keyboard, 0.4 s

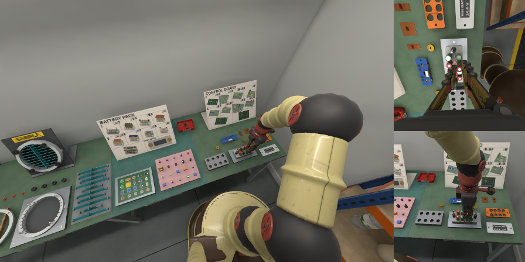R 340 827 424, 1 100 0, 32 -1 -95, 16. Base. Camera 941, 0 83 56, 100 0 0

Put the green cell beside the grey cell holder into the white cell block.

> f9 w1 x6
